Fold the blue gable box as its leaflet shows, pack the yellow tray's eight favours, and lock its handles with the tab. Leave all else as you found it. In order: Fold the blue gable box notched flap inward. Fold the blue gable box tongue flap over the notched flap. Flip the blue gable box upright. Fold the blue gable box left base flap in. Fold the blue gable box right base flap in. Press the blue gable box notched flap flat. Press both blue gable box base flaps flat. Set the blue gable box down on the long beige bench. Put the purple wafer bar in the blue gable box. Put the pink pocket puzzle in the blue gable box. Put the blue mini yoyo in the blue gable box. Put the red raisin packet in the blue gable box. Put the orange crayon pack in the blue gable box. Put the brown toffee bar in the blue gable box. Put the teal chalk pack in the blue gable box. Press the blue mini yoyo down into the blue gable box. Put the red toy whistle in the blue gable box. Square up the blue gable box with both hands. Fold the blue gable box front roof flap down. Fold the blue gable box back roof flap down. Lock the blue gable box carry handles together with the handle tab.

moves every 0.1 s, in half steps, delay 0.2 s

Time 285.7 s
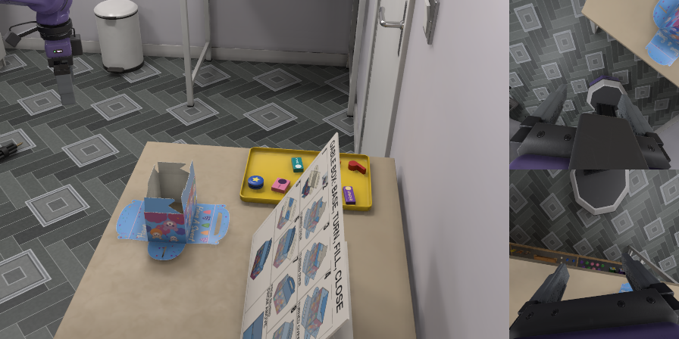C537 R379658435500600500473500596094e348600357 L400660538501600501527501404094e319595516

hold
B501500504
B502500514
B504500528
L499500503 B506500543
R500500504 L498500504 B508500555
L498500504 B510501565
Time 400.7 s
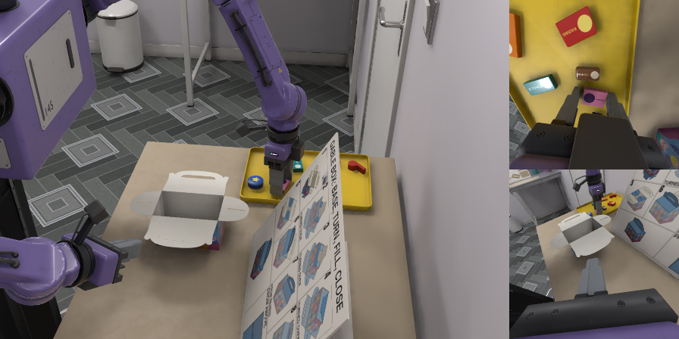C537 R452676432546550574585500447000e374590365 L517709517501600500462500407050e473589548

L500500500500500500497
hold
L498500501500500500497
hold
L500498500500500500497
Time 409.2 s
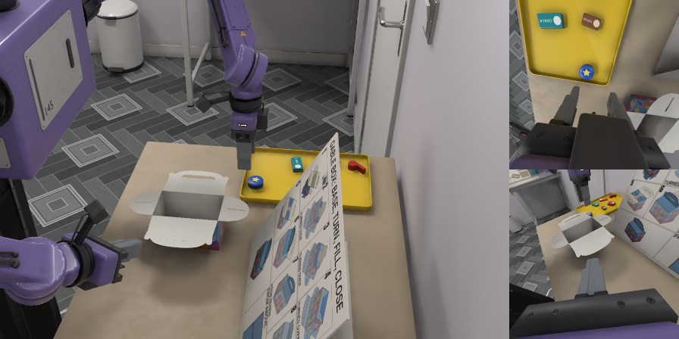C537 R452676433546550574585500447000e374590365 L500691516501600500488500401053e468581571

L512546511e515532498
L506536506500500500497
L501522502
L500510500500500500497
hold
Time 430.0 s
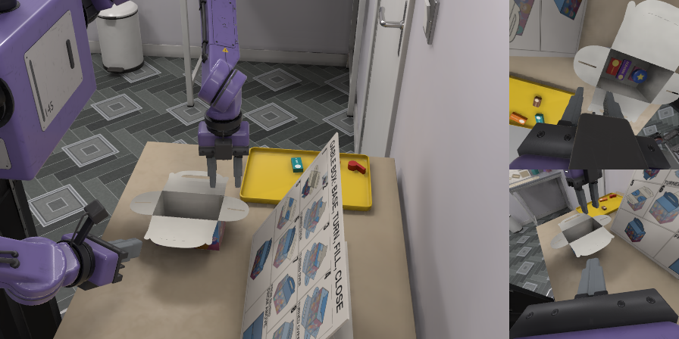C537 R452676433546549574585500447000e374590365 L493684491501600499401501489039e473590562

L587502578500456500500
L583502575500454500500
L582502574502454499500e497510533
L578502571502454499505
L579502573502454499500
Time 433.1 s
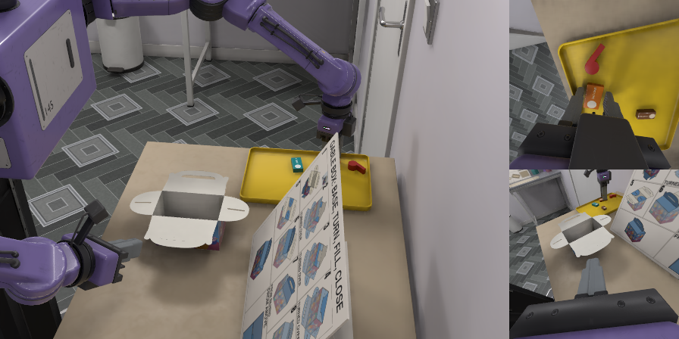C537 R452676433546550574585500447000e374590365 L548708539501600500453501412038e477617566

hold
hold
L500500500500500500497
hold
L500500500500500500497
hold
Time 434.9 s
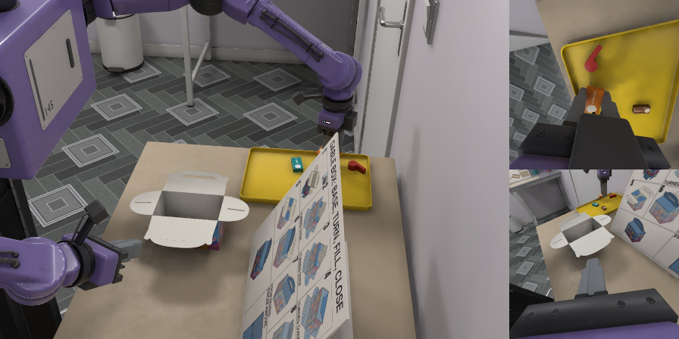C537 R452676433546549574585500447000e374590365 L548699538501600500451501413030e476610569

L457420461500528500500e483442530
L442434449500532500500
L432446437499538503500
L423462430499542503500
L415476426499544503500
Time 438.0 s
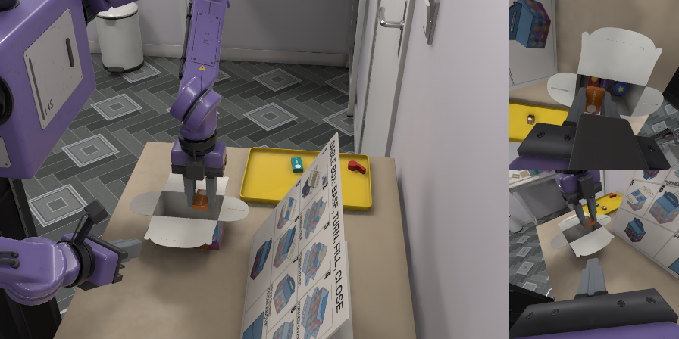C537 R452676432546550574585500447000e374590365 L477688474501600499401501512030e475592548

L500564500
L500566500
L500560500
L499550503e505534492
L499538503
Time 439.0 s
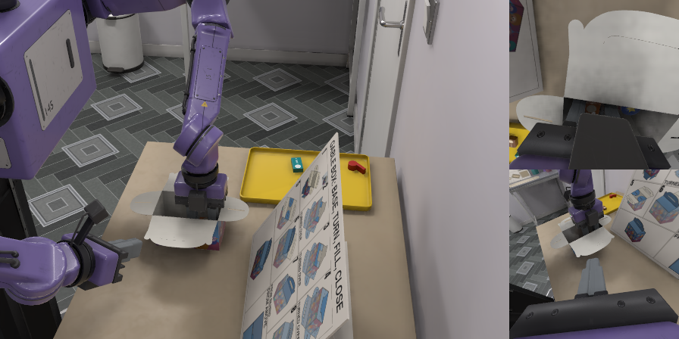C537 R452676433546550574585500447000e374590365 L477706474501600499401501511030e476603544

hold
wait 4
L500488500
L500474500
L500452500
L500436500
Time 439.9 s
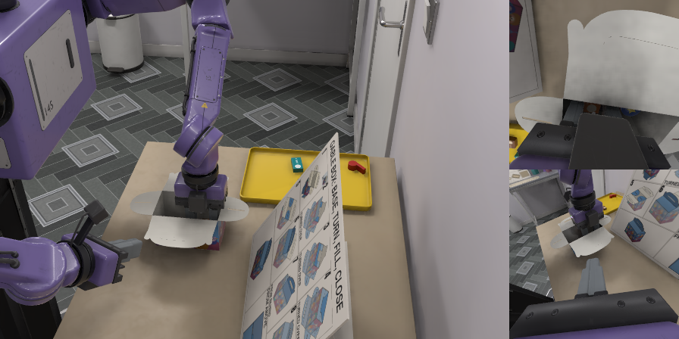C537 R452676432546549574585500447000e374590365 L477705474501600499401501511035e476602544

L500428500e493460519
L500428500
L505436504500498500500
L511446510500494500505
L526458522501486502500
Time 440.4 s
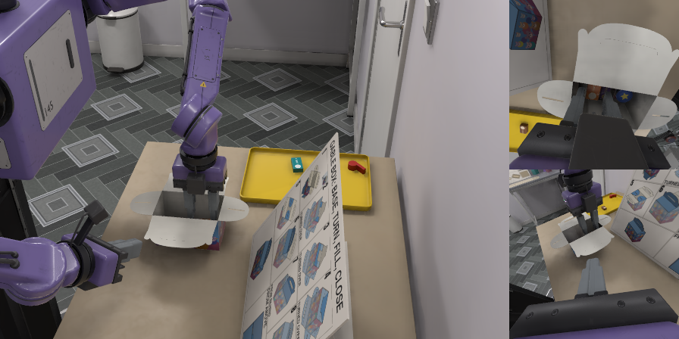C537 R452676432546549574585500447000e374590365 L477692474501600499401501511035e475594548

L542466533501476502500
L557476545500468500500e497488544
L565484554500460500500
L564492557500456500500
L562496553500454500500
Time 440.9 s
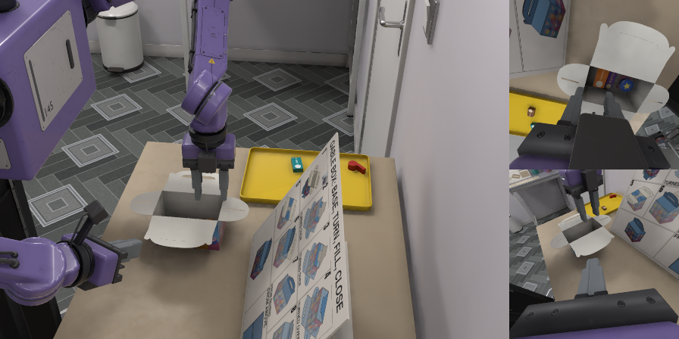C537 R452676432546549574585500447000e374590365 L484684479501600499400501498040e474590555

L559498548500454500500
L557500545500454500505e498498527
L554502544500454500500
L551504544500454500500
L551504544500454500500
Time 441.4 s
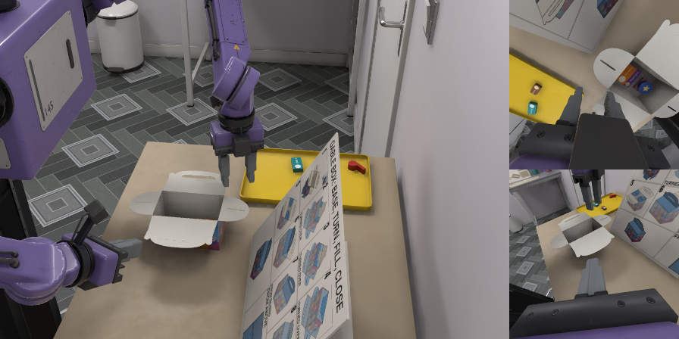C537 R452676432546549574585500447000e374590365 L497684491501600499407500463045e473589562

L551502544502456499500
L553500542502456499500e498502515
L553500540500454500500
L554502541500454500500
L554504544500454500504
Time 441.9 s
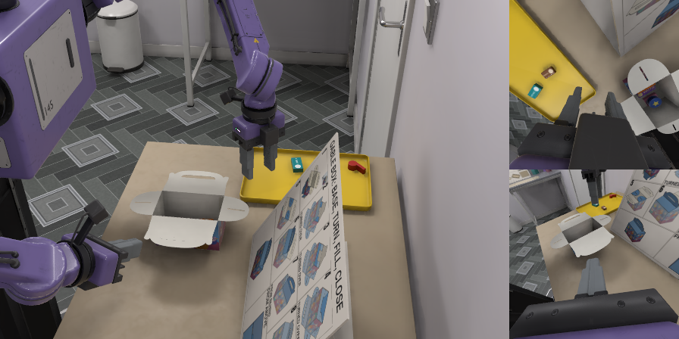C537 R452676432546550574585500447000e374590365 L507684499501600500421501438045e473589565

L555506546500454500500
L556508548500454500500
L558516546500454500500e505518508
L559524548500456500500
L554536544500458500500
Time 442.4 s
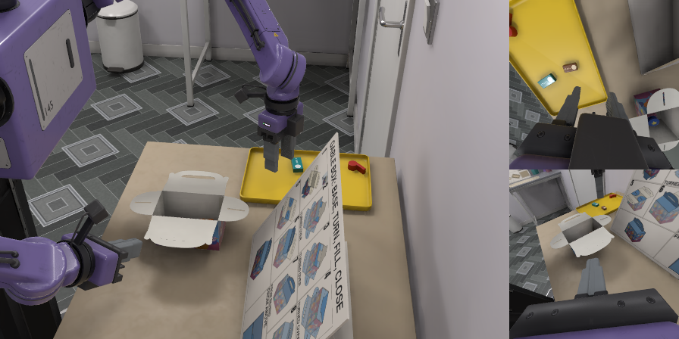C537 R452676432546549574585500447000e374590365 L518685508501600500445500416049e473590567

L549546540502462499500
L535554530502470499500
L524554520501478497500
L512546511499488498500
L506536506
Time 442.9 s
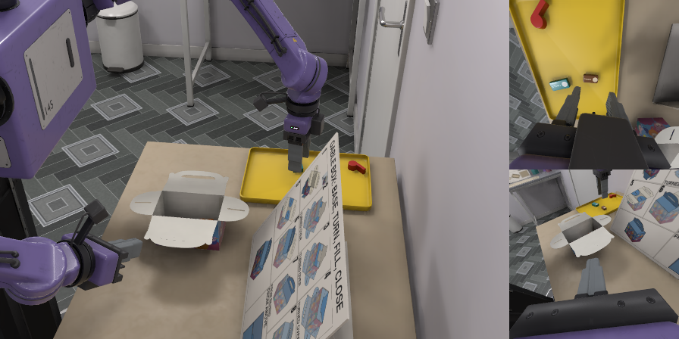C537 R452676433546550574585500447000e374590365 L527694516501600500470501405049e475597566

L501522502500498500500
hold
hold
hold
hold
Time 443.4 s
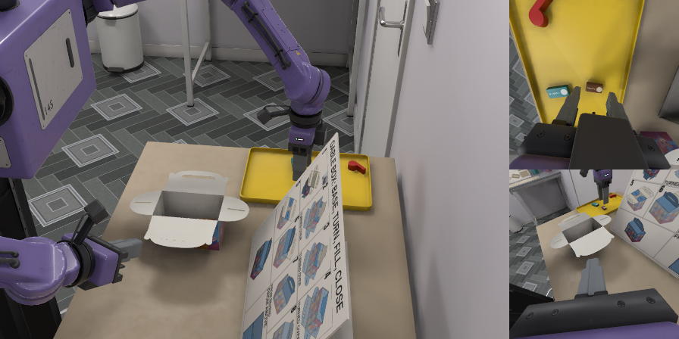C537 R452676433546550574585500447000e374590365 L529700517501600500474501404049e476599565

L500512500500498500503
L500526500500496500500e503520501
L498540501500494500500
L500544500500494500500
L500540500499496498503
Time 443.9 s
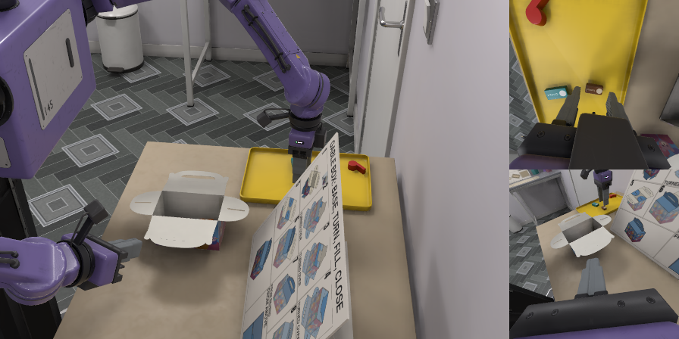C537 R452676432546550574585500447000e374590365 L528703517501600501475501403049e476602564

L499530498499496498497
L497518499
L498508501500498500497
hold
hold
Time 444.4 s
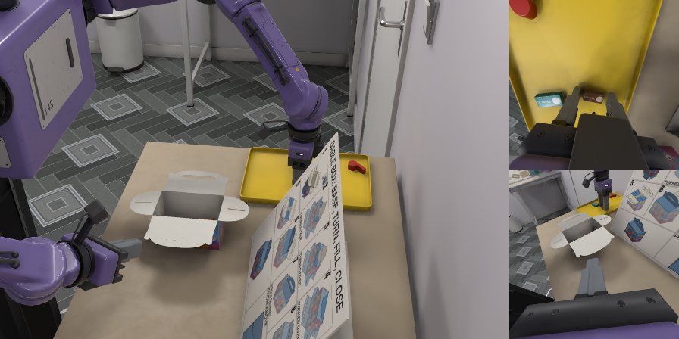C537 R452676432546550574585500447000e374590365 L528709517501600500478500402047e477605563

L500500500
L500500500500500500497
hold
L500500500500500500497
hold
L500500500500500500497
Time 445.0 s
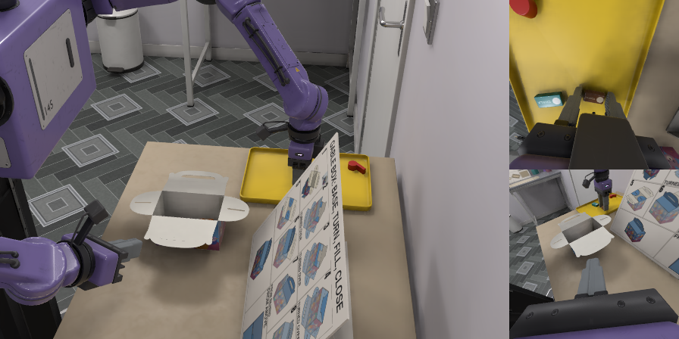C537 R452676432546550574585500447000e374590365 L528709517501600500478501402041e477605563

hold
L500500500500500500497
hold
L500498500500500500497
hold
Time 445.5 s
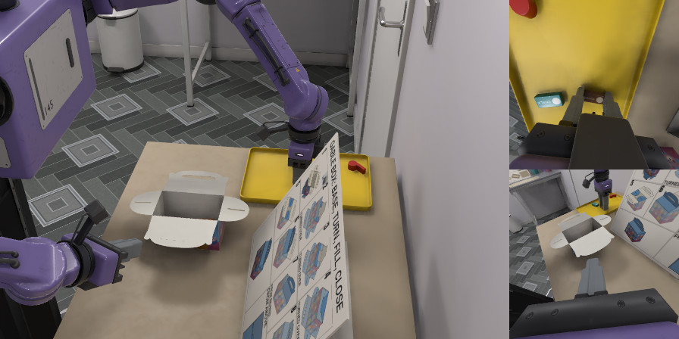C537 R452676433546550574585500447000e374590365 L528709517501600500478501402036e477605563

hold
L500500500
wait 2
L500488500
L500472500
L497448499
L496430498
L487416491e486446518
L479408485500498500500
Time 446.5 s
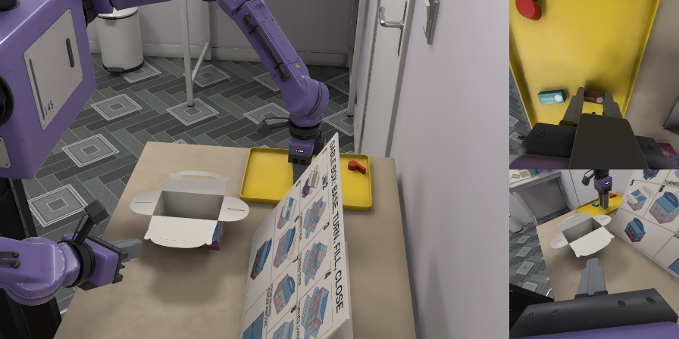C537 R452676433546550574585500447000e374590365 L528704517501600500478501402036e476600564

L463410476
L451420467500496500500
L433434457501496502500
L419448447501494502500e479446489
L407466438501494502500
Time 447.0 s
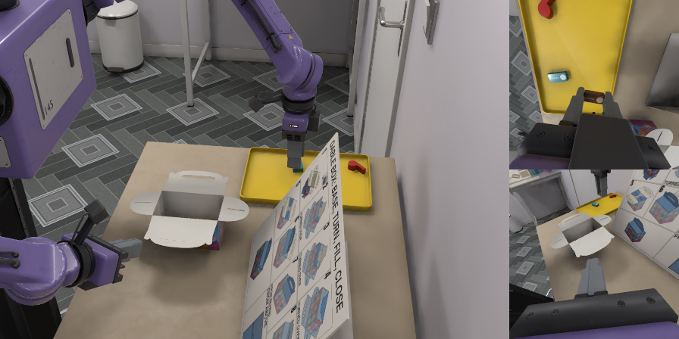C537 R452676433546549574585500447000e374590365 L522686513502600500479500402036e472587566

L399480434
L395490431500494500500
L393498431498494501500e487466456
L393500431498494501500
L393502431499494503500
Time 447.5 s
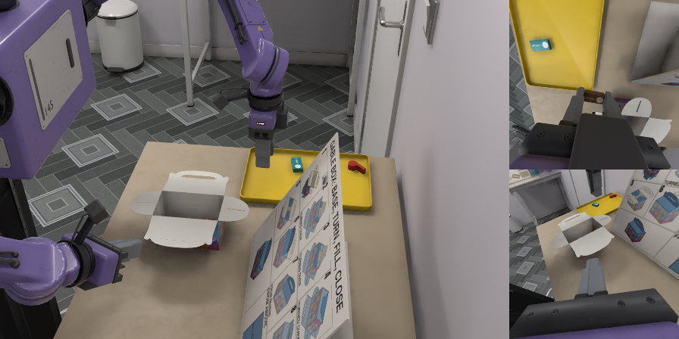C537 R452676433546549574585500447000e374590365 L503681500502600501483501401036e468578560

L395504431e485474439
L399506434501496502500
L407508438500496500500
L417512446e484490441
L431518458
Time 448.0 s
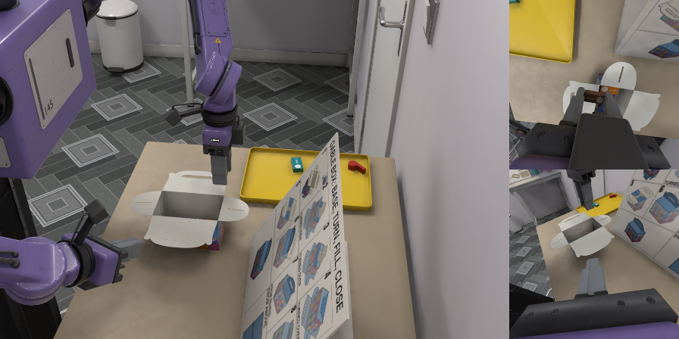C537 R452676432546550574585500447000e374590365 L482681486501600501487501401036e465572547

L446524468
L466526479
L480524487
L491516494
L496508498
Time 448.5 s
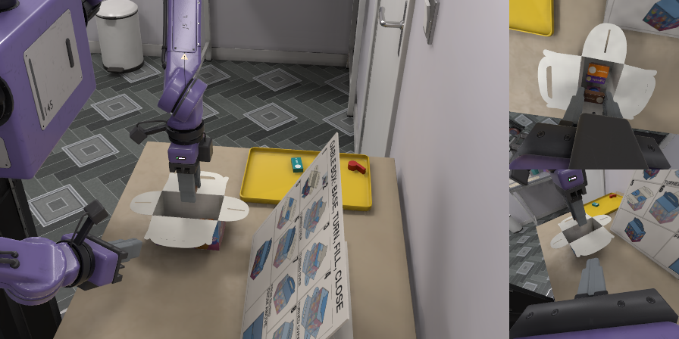C537 R452676433546550574585500447000e374590365 L470686478502600501488501401036e463572538

hold
hold
hold
L500510500
L498524501
L498542501
